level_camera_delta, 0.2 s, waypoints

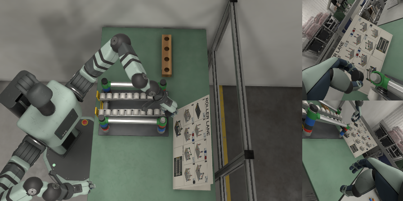R -267 1419 156, -1 100 0, 97 1 25, 46, tips 12 10 104, 20 68 105, 6 68 105, -8 34 56. L 108 1418 507, 0 100 1, -92 0 39, 23, tips 13 -20 105, 20 -57 105, 5 -55 105, -8 -36 47. Base. Camera 1656, 2 93 37, 100 -2 0

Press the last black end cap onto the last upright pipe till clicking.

R501500501500500500501t500500500i500500500m500500500r500500500 L501500501500500500485t502485497i499508498m500506498r500501501 B504474500
